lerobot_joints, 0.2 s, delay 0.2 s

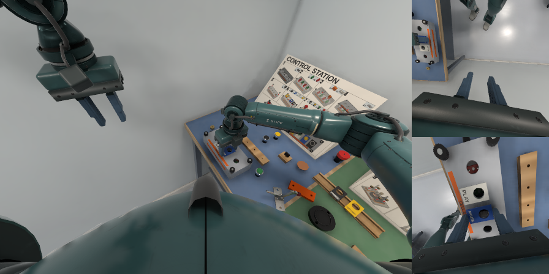R joints 69 27 -87 92 -109 84 38, 455 -90 934, 0 0 -100, 47 -88 0, 54. L joints -28 136 40 121 -54 73 -108, 362 216 1194, 0 0 -100, -34 94 0, 33. Torso joints 506. Base. Head 0 50. Camera 106 0 1430, 64 0 -77, 0 -100 0
{"right_j1.pos": 69.1, "right_j2.pos": 27.2, "right_j3.pos": -87.4, "right_j4.pos": 92.4, "right_j5.pos": -109.0, "right_j6.pos": 84.0, "right_j7.pos": 37.5, "right_grip.pos": 49, "left_j1.pos": -28.2, "left_j2.pos": 136.0, "left_j3.pos": 40.4, "left_j4.pos": 120.9, "left_j5.pos": -53.8, "left_j6.pos": 73.2, "left_j7.pos": -107.7, "left_grip.pos": 30, "t1.pos": 506.5, "forward.pos": 0.0, "left.pos": 0.0, "turn_left.pos": 0.0, "pan.pos": 0.0, "tilt.pos": 50.1}

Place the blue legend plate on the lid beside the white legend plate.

{"right_j1.pos": 68.7, "right_j2.pos": 27.5, "right_j3.pos": -87.6, "right_j4.pos": 92.8, "right_j5.pos": -109.4, "right_j6.pos": 83.5, "right_j7.pos": 37.1, "right_grip.pos": 40, "left_j1.pos": -28.2, "left_j2.pos": 136.0, "left_j3.pos": 40.4, "left_j4.pos": 120.9, "left_j5.pos": -53.8, "left_j6.pos": 73.2, "left_j7.pos": -107.7, "left_grip.pos": 30, "t1.pos": 506.5, "forward.pos": 0.0, "left.pos": 0.0, "turn_left.pos": 0.0, "pan.pos": -0.1, "tilt.pos": 50.0}
